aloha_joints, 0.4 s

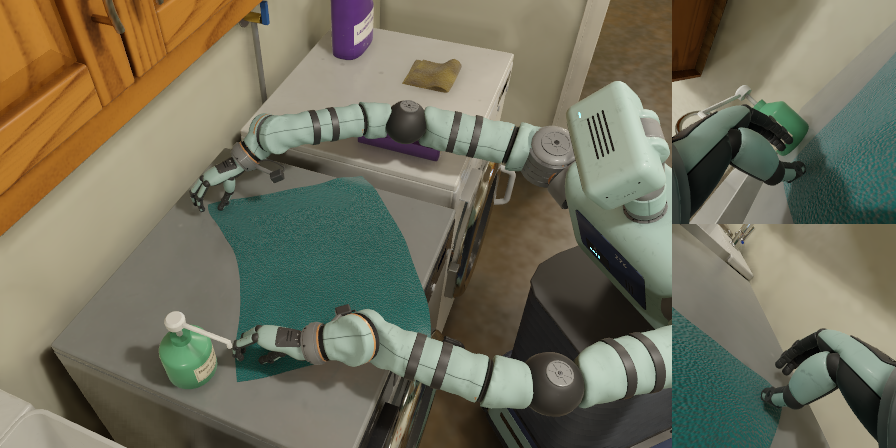R joints 107 68 -75 40 116 -42 -1, 835 -444 22, 37 3 -93, 93 4 37, 28, tips 13 18 105, 17 58 105, 4 59 105. L joints 112 23 -64 41 55 -33 45, 851 -59 23, 51 -25 -82, -74 35 -57, 26, tips 14 -20 104, 18 -58 105, 4 -59 105. Torso joints 54. Camera 893 501 892, -23 -65 -72, -93 36 -3
[1.957, 0.398, -1.122, 0.718, 0.968, -0.569, 0.781, 0.32, 0.014, -0.020, 0.104, 0.018, -0.058, 0.105, 0.004, -0.059, 0.105, 1.859, 1.181, -1.300, 0.689, 2.026, -0.730, -0.009, 0.35, 0.013, 0.018, 0.105, 0.017, 0.058, 0.105, 0.004, 0.059, 0.105, 0.054]

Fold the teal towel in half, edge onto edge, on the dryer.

[1.962, 0.377, -1.127, 0.668, 0.980, -0.541, 0.744, 0.42, 0.009, -0.012, 0.105, 0.018, -0.059, 0.105, 0.004, -0.059, 0.105, 1.853, 1.159, -1.288, 0.652, 2.034, -0.724, -0.043, 0.34, 0.011, 0.018, 0.105, 0.017, 0.059, 0.105, 0.004, 0.059, 0.105, 0.053]
